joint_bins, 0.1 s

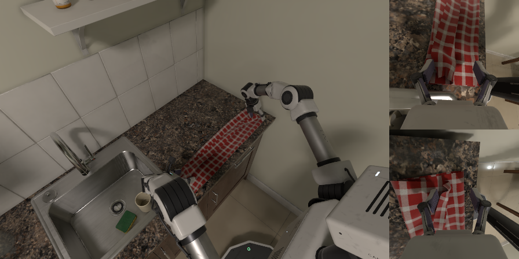R joints 118 33 61 -39 -68 79, 556 -604 943, -30 -24 -92, -95 0 31, 70. L joints 116 -14 80 73 -62 62, 597 -34 947, -12 -77 -63, -96 -8 27, 84. Torso joints 675. Camera 232 249 1835, 46 -45 -76, -72 -69 -3

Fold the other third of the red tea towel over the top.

130 129 132 126 129 130 187 127 129 125 126 128 130 224 128
